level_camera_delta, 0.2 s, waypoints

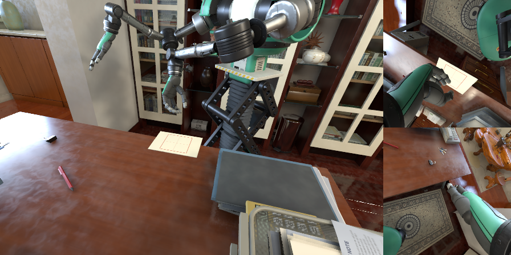R -357 189 879, 31 94 12, -88 34 -33, 30, tips 55 104 75, 27 144 96, 5 153 102, -18 145 97, -39 121 88. L -26 316 700, 49 56 -67, 65 -74 -15, 21, tips 16 -31 123, 21 -66 125, 4 -69 125, -13 -70 122, -28 -73 109. Camera 446, 2 51 86, 100 -5 0

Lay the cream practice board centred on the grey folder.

R500500500500500500501t500500500i500500500m500500501r500500500l500502497 L501507502494528487510t499507501i500495501m500498501r500500500l500500500
